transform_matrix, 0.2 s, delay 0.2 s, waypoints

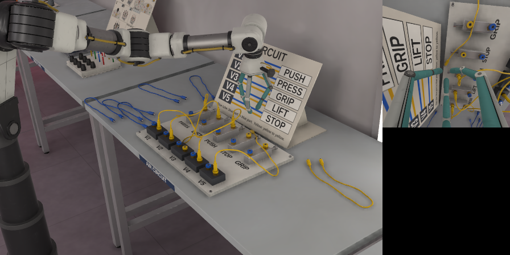R 565 -582 115, 12 8 -99, -55 83 0, 23, tips 0 -18 200, 16 9 200, -16 9 199. Base. Camera -910 -1111 902, 78 41 -48, 43 -90 -7
matrix: -0.824 -0.554 0.121 0.565 -0.549 0.833 0.076 -0.582 -0.143 -0.004 -0.990 0.115; gripper: 0.023; thumb: 0.000 -0.018 0.200; index: 0.016 0.009 0.200; middle: -0.016 0.009 0.199
base: 0.000 0.000 0.000

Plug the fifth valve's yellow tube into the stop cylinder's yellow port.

matrix: -0.818 -0.563 0.118 0.565 -0.557 0.826 0.082 -0.582 -0.144 0.002 -0.990 0.107; gripper: 0.017; thumb: 0.000 -0.013 0.200; index: 0.012 0.007 0.200; middle: -0.012 0.006 0.199
